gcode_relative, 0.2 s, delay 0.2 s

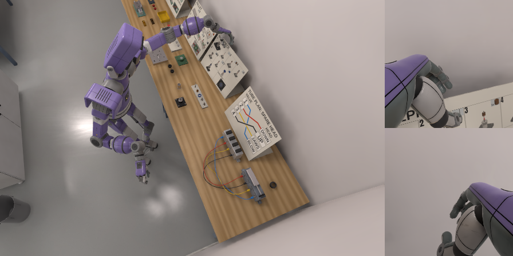R 365 -454 80, 40 -36 -84, 22 -85 47, 16, tips 17 25 107, 17 69 108, 6 44 74, -10 40 66. L 581 613 300, 44 -38 -82, -72 -69 -7, 47, tips 15 -16 124, 21 -78 125, 4 -78 125, -12 -79 122. Base. Camera 713 -718 1514, -12 44 -89, 95 31 2

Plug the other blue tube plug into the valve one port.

T1 G91 G1 X0.0 Y0.0 Z0.0 A0.0 B0.0 C0.0 S16.9
